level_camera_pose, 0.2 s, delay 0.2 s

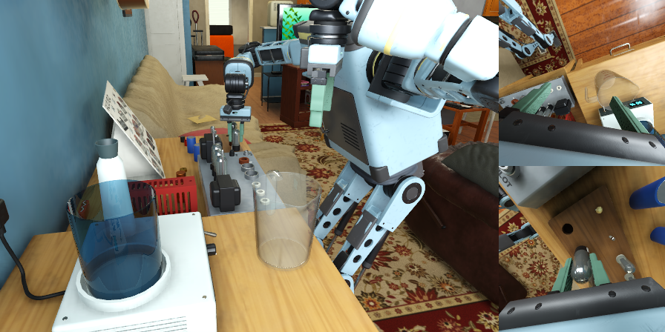R -48 430 1241, 0 100 0, -100 0 8, 30. L 137 164 631, -1 100 0, -34 0 -94, 110. Base. Camera 496, 0 40 92, 100 -1 0
R488608560500600500400500508030 L534541408499600500466500406110 B500500500

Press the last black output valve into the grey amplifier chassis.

R488602560500600500400500507024
